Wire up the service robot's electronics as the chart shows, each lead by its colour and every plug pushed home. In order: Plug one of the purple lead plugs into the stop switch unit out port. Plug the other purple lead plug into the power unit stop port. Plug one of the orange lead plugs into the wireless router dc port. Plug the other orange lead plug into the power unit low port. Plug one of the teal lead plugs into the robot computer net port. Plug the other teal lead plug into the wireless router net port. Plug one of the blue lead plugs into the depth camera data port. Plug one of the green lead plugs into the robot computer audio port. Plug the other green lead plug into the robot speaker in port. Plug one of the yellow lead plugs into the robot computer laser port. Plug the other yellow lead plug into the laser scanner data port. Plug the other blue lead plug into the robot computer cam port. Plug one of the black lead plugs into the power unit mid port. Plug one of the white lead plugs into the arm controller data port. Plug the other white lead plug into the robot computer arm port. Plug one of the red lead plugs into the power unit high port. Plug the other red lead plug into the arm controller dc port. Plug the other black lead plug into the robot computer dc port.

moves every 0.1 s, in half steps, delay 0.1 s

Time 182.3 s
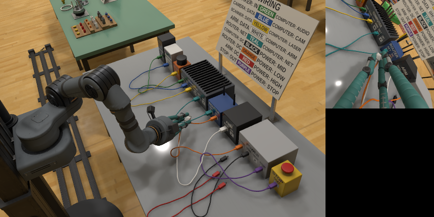C542 R493719472558542570526409533022e433634433

R500502525498536501500
R500500525498536501500e463488570
R498500528500536500500
R497500537500536500500
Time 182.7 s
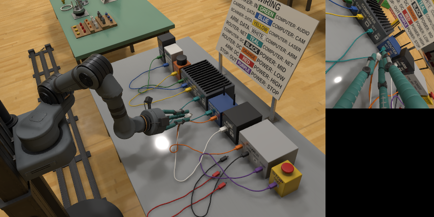C542 R493720478574543552534410525022e426631446

R494500548500532500500
R491500572500520500500
R486500597
R487500607
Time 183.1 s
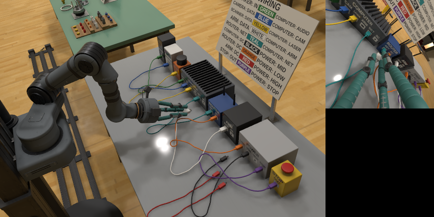C542 R491720488584543535539409517022e421630464

R487502607
R491514591
R496526575
R506532553
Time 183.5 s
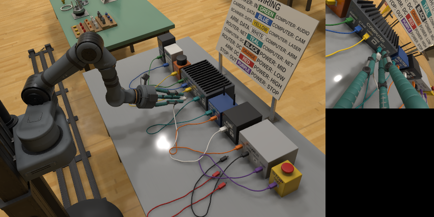C542 R488721510584543534539410517022e416632483

R515532535
R521520521
R521506512
R514500506
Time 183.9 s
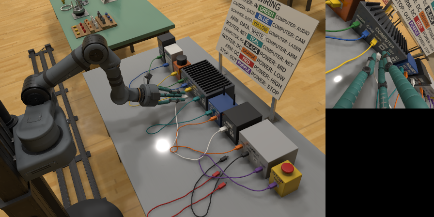C542 R491727518584542534539409517022e418638491

hold
hold
hold
hold
R508500504
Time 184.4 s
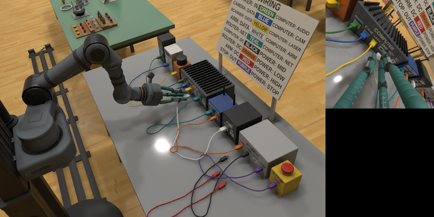C542 R493727519584542534539409517022e419638491

R514498510
R518500511497502499500
R517500507
R516500505500500500500
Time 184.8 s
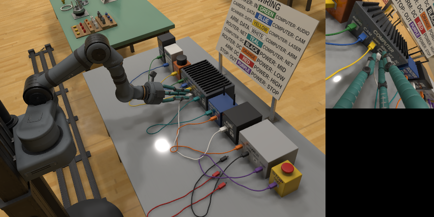C542 R496727521584542533538409518022e419639493

R515498508
R515500508
R517500507
R519500509
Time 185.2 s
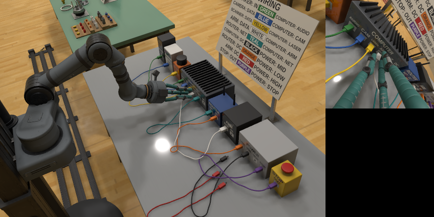C542 R499727522584543534539410517022e421639493

R524500511
R531498513
R531500513
R526500511
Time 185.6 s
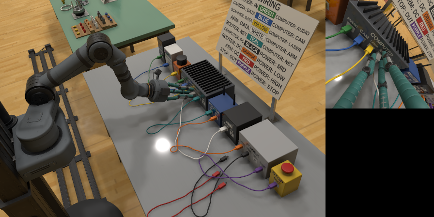C542 R501727523583544533540410518022e422639494

R524500509
R512500505
R503500501
R500500500
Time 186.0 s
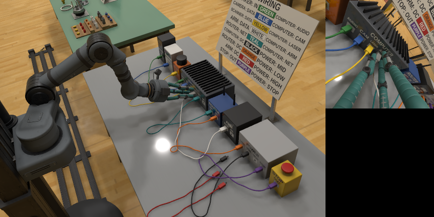C542 R501727523584543534540410518022e422639494

hold
hold
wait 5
R500500500500500500510
hold
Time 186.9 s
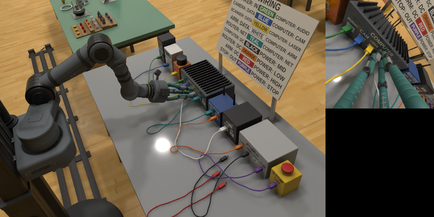C542 R501727523584543534539410518022e421640494

hold
R500500500
R497496499
R487486493
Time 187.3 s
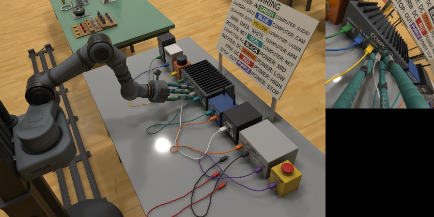C542 R501727523584543534539410518032e421639494

R479476486
R482478468
R490486449500500500493
R501494424
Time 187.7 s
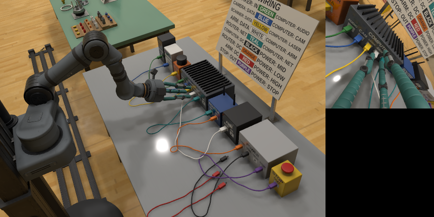C542 R497723518584543534539410518032e419635491

R505498410
R505500402
R506502398
R507500395502498499500
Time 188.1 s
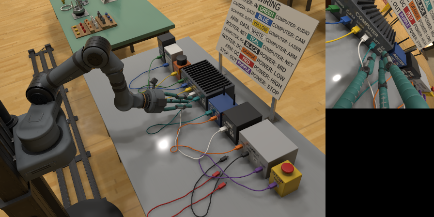C542 R498722499584543534539410518025e423633477

R507500395
R505500396500498500500e505504408
R504500398500496500500
R504500398
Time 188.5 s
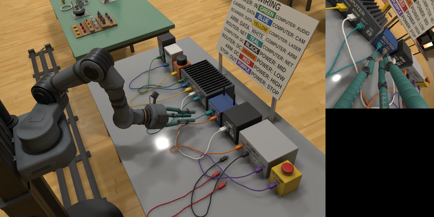C542 R499722476584542535538409518025e426633457

R508500397501498502500
R507500395501496502500
R506500398
R506500398500498500500
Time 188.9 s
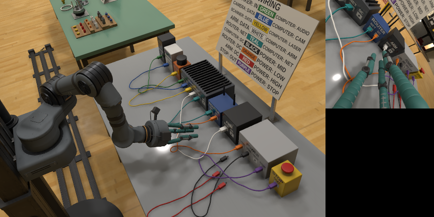C542 R500722453583543537538410519025e427634438

R506500400502496499500
R506500398
R505498396500498500500
R503498396500498500500e494516435
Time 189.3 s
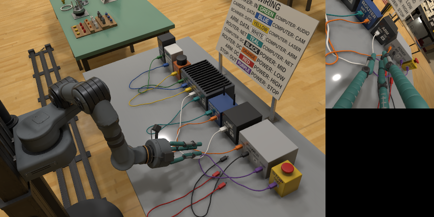C542 R501722431582542539538409519025e427636420

R504502398500498500500e494522439
R504508400500498500500
R506514404
R505524417500500500500
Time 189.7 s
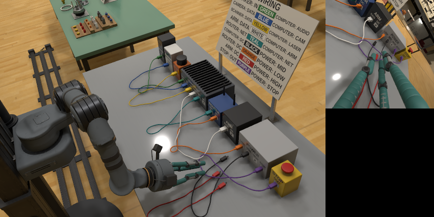C542 R502723409581543541538410519025e427640406

R504526434
R502522451
R501516468
R502510485
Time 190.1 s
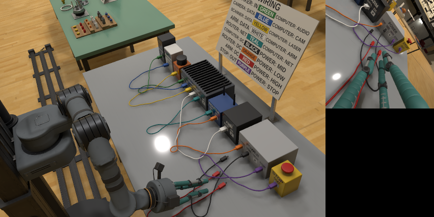C542 R503729396581542541538409519025e428647395

hold
hold
hold
R502500499500500500500
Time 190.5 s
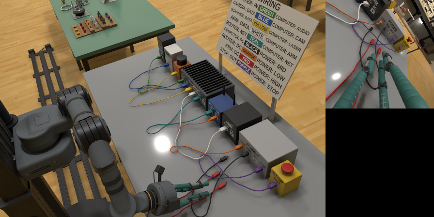C542 R503729395581542541538409520025e428649393

R519504507500494500500
R538508513500488500500
R549512516500486500500e537530503
R547514517500490500500
